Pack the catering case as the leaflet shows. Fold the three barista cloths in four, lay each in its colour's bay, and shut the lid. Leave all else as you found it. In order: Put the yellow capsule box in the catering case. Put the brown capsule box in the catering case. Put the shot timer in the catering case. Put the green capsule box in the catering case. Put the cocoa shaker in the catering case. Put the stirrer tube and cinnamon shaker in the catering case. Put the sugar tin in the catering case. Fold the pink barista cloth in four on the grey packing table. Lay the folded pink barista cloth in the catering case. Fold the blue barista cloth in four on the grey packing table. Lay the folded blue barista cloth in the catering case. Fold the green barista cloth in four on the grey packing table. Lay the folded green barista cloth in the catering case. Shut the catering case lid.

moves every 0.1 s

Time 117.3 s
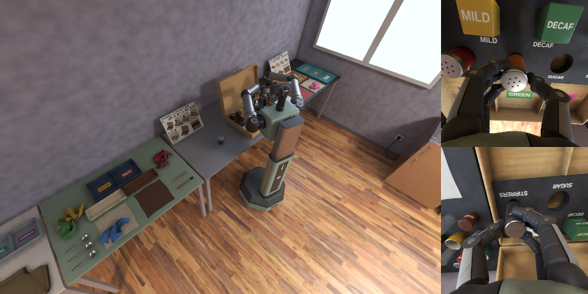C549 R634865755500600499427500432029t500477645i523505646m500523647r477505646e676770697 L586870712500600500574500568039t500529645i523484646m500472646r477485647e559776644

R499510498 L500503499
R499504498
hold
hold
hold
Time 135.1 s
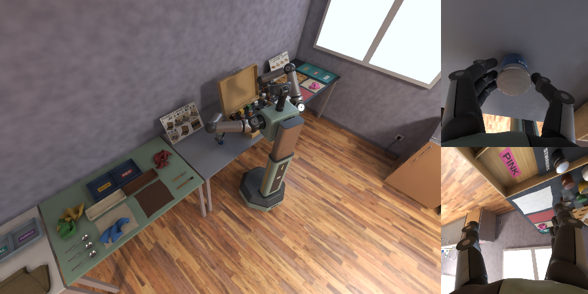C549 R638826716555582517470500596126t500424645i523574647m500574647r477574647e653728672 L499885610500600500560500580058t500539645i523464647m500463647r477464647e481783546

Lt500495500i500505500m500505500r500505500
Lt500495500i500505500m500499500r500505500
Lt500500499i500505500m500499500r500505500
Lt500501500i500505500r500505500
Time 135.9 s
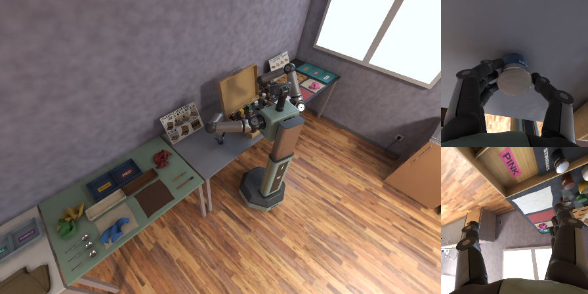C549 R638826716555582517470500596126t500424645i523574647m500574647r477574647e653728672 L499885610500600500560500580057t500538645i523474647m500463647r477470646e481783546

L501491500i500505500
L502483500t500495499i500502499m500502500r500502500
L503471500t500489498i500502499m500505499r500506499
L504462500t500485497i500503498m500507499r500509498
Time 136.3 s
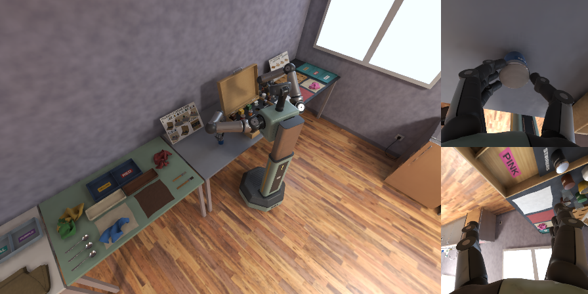C549 R637826716555582517470500596126t500424645i523574647m500574647r477574647e653728672 L499878610500600500560500580053t500535645i523477646m500465647r477471647e482782544

L504461503t500486497i500506498m500508499r500508498
L505466507500499500500t500489498i500507499m500507499r500507499
L508472513t500502502i500500502m500500501r500500502e500483516
L512479519499498500500t500501503i500501502m500502501r500501502
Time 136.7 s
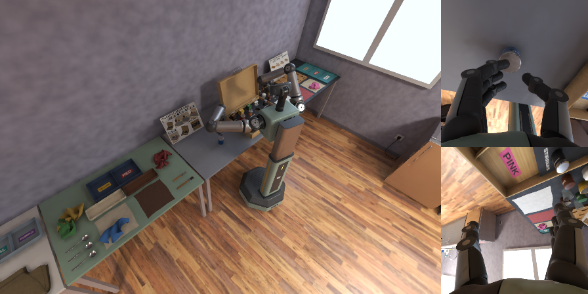C549 R638826716555582517470500596126t500424645i523574647m500574647r477574647e653728672 L501863613500600501559499580033t500523643i523483645m500472646r477479645e482777545

L517485527t500500502i500502501m500503501r500502501
L521490532500498500500t500497501i500505500r500505500e503475541
L521492534500497500500t500496500i500505500m500505500r500505500e506474542
L520492535t500495500i500505500m500505500r500505500e508480542
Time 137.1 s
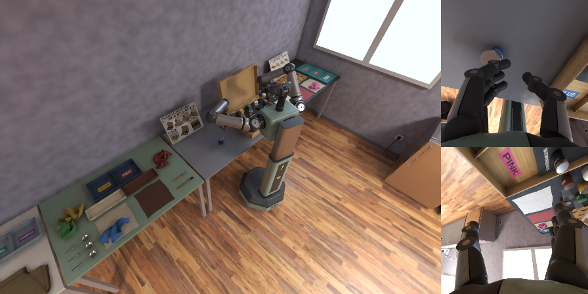C549 R638826716555582517470500596126t500424645i523574647m500574647r477574647e653728672 L508858627499600500556500583030t500523645i523485646m500475646r477481647e483767562

L521493535501498499500t500495500i500505500m500505500r500505500e509486541
L521494535501497499500t500495500i500505500m500505500r500505500
L522495534500497500500t500495500i500505500m500505500r500505500
L524496534500498500500t500495500i500505500m500505500r500505500
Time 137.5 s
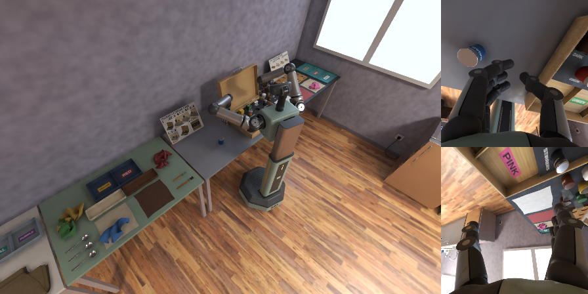C549 R638826716555582517470500595126t500424645i523574647m500574647r477574647e653728672 L517856642500600500553500585020t500518645i523491647m500481646r477487647e487762580

L524496535501498500500t500495500i500505500m500505500r500505500
L523497535501497500500t500495500i500504500m500505500r500505500
L524496534500497500500t500495500m500505500r500505500
L523495532500497500500t500495500m500505500r500505500
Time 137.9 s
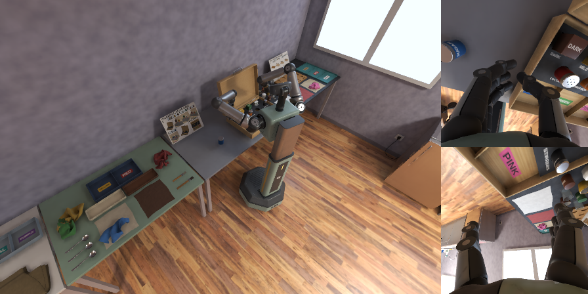C549 R638826716555582517470500595126t500424645i523574647m500574647r477574647e653728672 L527855658500600500550500587009t500512645i523495647m500486647r477492647e494760597

L522495533501497500500t500495500m500505500e523495533
L522496533501497500500t500495500m500505500e527491532
L523498534501497500500t500496500m500505500e530491532
L523501534501497500500m500505500e530497532
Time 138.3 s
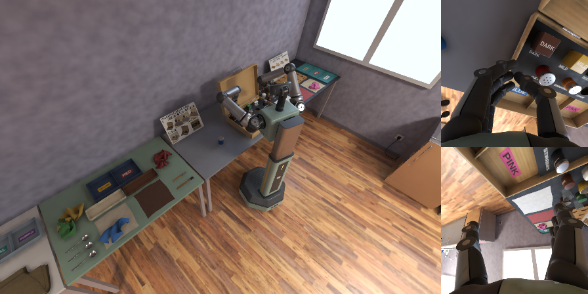C549 R638826716555582517470500595126t500424645i523574647m500574647r477574647e653728672 L536854673500600500546500589000t500508645i523496647m500491647r477495647e505756611

L522501534500497500500t500498499i500501499m500501499r500501499
L520499532500497500500t500493497i500504498m500504498r500504498
L518498529501497500500t500489494i500506497m500506497r500506497
L514499524t500488494i500506498m500507497r500506498
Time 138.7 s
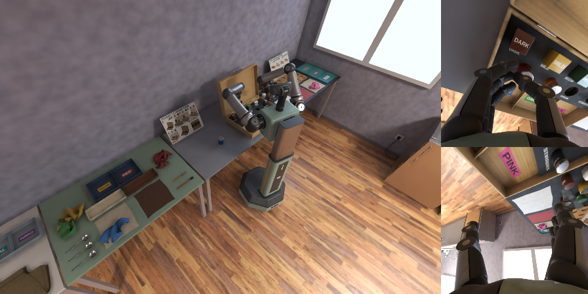C549 R638826716555582517470500595126t500424645i523574647m500574647r477574647e654728672 L545854688500600500542500591000t500505644i523499645m500492647r477498645e517758623

L511499517501499500500
L507499510
L504499504
hold
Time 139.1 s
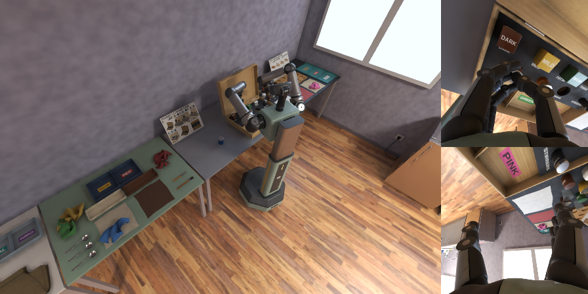C549 R638826716555582517470500595126t500424645i523574647m500574647r477574647e654728672 L548854694500600500541500591000t500503643i523503644m500490647r477502644e523759627

L500499499
L500499499500499500500
hold
hold
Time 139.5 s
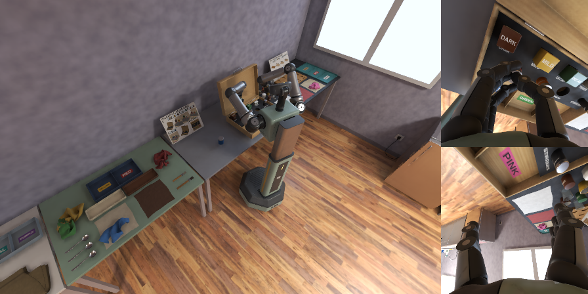C549 R638826716555582517470500596126t500424645i523574647m500574647r477574647e654728672 L548854694500600500540500592000t500503643i523503644m500490647r477502644e523759627

hold
hold
L499499498
L498499497
hold
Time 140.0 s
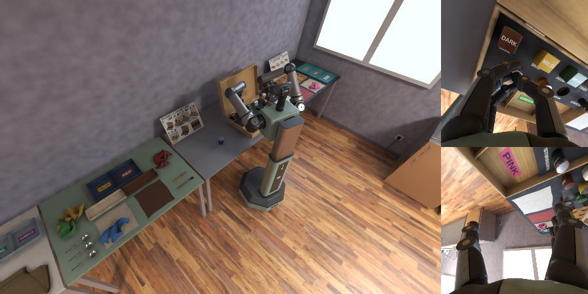C549 R638826716555582517470500596126t500424645i523574647m500574647r477574647e654728672 L548854694500600500540500592000t500503643i523503644m500490647r477502644e522759627

hold
hold
hold
B500500495
B500500483
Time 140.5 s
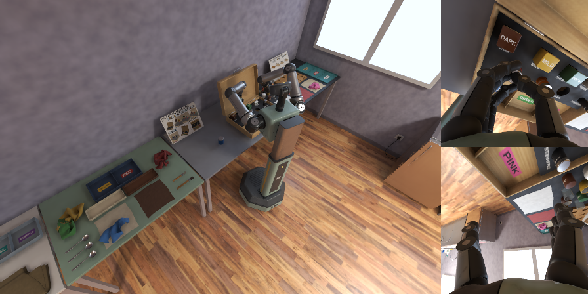C549 R639826716555582516471500596126t500424645i523574647m500574647r477574647e654728671 L549854695500600500541500591000t500503643i523503644m500490647r477502644e523759627

B500500468
B500500453
B500500441
B500500435
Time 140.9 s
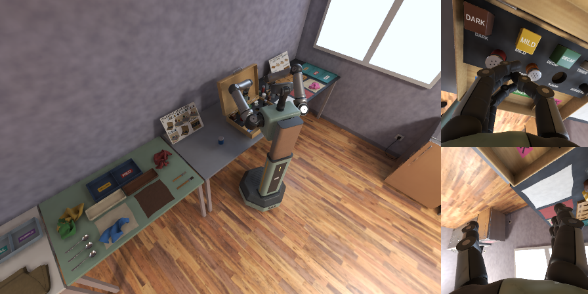C549 R661826713557582508486500599126t500424645i523574647m500574647r477574647e667728667 L569854705500600500554500584000t500503643i523503644m500490647r477502644e531759641

B500500432
B500500432
B500500438
B500500447
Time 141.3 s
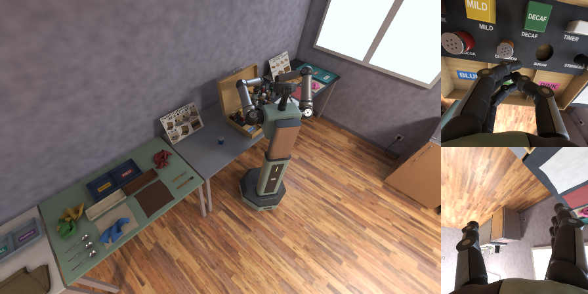C549 R689826703557582496506500600126t500424645i523574647m500574647r477574647e686728657 L597854714500600500570500571000t500503643i523503644m500490647r477502644e547759659

B500500459
B500500474
L498500499
hold
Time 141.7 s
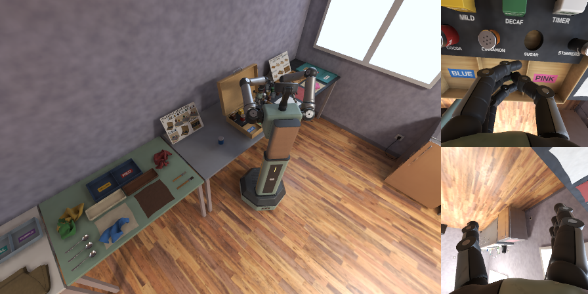C549 R698826699556582493512500599126t500424645i523574647m500574647r477574647e694728652 L606854716500600500574500567000t500503643i523503644m500490647r477502644e556759665

hold
hold
hold
hold
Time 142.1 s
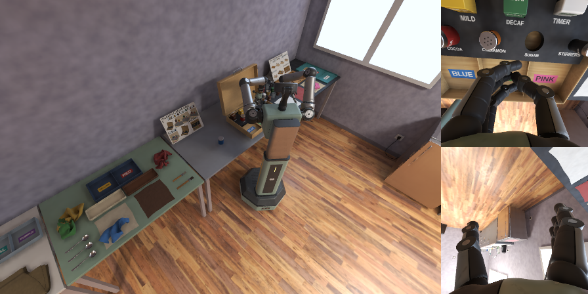C549 R697826699557582493512500599126t500424645i523574647m500574647r477574647e693728652 L606854716500600500574500567000t500503643i523503644m500490647r477502644e555759665

hold
hold
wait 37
B500500507
B500500520
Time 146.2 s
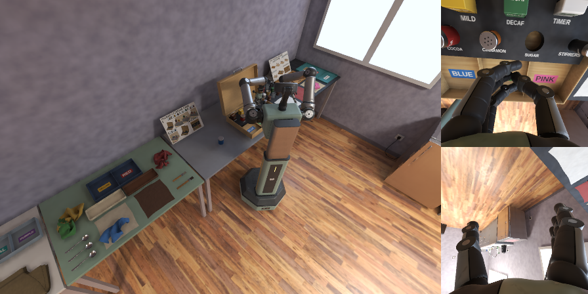C549 R697826699557582493512500599126t500424645i523574647m500574647r477574647e693728652 L605854716500600500574500568000t500503643i523503644m500490647r477502644e555759665

B500500535
B500500549
B500500560
B500500567
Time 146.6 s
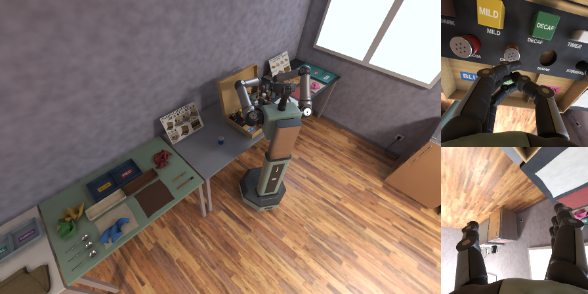C549 R678826708557582501497500600126t500424645i523574647m500574647r477574647e680728661 L585854711500600500563500577000t500503643i523503644m500490647r477502644e542759653

B500500569
B500500569
B500500566
B500500558
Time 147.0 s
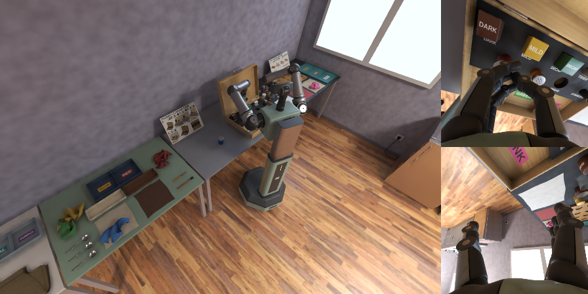C549 R648826715556582513477500597126t500424645i523574647m500574647r477574647e660728670 L556854699500600500546500589000t500503643i523503644m500490647r477502644e526759634

B500500547
B500500533
B500500519
hold
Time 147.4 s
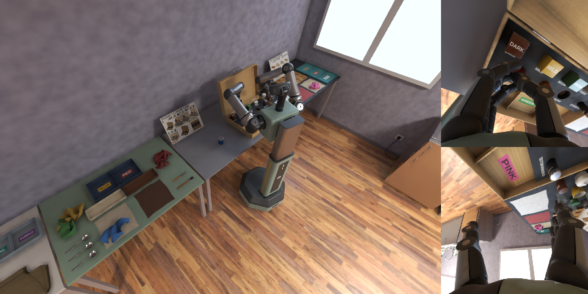C549 R632826716554582519467500594126t500424645i523574647m500574647r477574647e649728673 L542854690500600500536499593000t500503643i523503644m500490647r477502644e520759623

hold
hold
hold
hold
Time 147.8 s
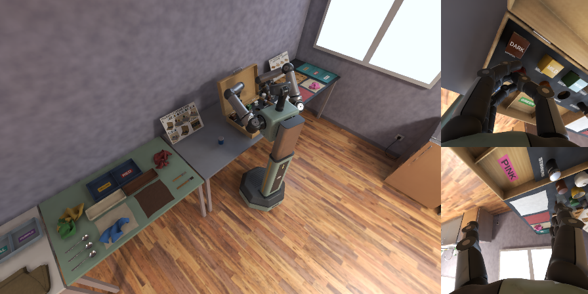C549 R632826717554582519467500594126t500424645i523574647m500574647r477574647e649728673 L543854691500600500536500593000t500503643i523503644m500490647r477502644e520759623

hold
hold
L498500494500501500500t500492496i500499500
L494500488t500496498i500497501m500507498r500497501
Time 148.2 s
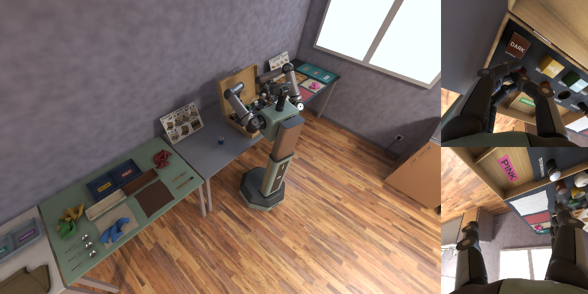C549 R632826717554582519467500594126t500424645i523574647m500574647r477574647e649728673 L542854690500600500537500593000t500503643i523503644m500490647r477502644e519759622

L491500481500502500500t500504500i500491502m500502499r500491502
L489500475500503500500t500505502i500492503m500503500
L487502473500503500500t500508502i500490502m500500499r500490502
L486504473500503500500t500504501i500495501m500501500r500495501
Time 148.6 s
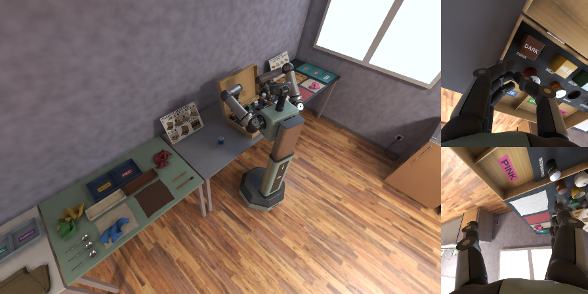C549 R632826716554582519467500594126t500424645i523574647m500574647r477574647e650728673 L538855680500600500540500592000t500507645i523494646m500491647r477494646e511758615

L487504472500503500500t500506500i500494500m500497499r500494500
L488503471500503500500t500502500i500498500m500499500r500498500
L489502471500503500500t500505500i500496500m500496500r500496500
L489502472500503500500t500502500i500498500m500498500r500498500
